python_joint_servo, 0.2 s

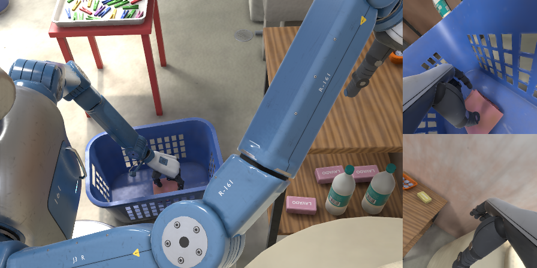R joints 111 4 -61 53 60 -101 41, 862 24 1228, 0 0 -100, 100 0 0, 136, tips 21 -16 175, 30 148 177, 6 149 178, -18 150 173, -40 147 146. L joints -16 49 -43 64 51 12 4, 302 535 70, 1 -5 -100, -99 13 -1, 48, tips 16 -19 177, 30 -113 178, 9 -62 96, -14 -59 85, -30 -57 77. Torso joints 135. Camera 538 -541 1830, -4 62 -79, 100 1 -5
right.servo_j([1.939, 0.076, -1.069, 0.920, 1.051, -1.760, 0.722])
right.gripper.move(0.136)
right.move_thumb(0.021, -0.016, 0.175)
right.move_index(0.030, 0.148, 0.177)
right.move_middle(0.006, 0.149, 0.178)
right.move_ring(-0.018, 0.150, 0.173)
right.move_little(-0.040, 0.147, 0.146)
left.servo_j([-0.273, 0.848, -0.753, 1.124, 0.898, 0.205, 0.068])
left.gripper.move(0.048)
left.move_thumb(0.016, -0.019, 0.177)
left.move_index(0.030, -0.113, 0.178)
left.move_middle(0.009, -0.062, 0.096)
left.move_ring(-0.014, -0.059, 0.085)
left.move_little(-0.030, -0.057, 0.077)
torso.move(0.135)

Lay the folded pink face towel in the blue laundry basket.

left.servo_j([-0.196, 0.886, -0.883, 1.098, 0.810, 0.249, 0.090])
left.move_middle(0.009, -0.062, 0.095)
left.move_little(-0.030, -0.058, 0.077)
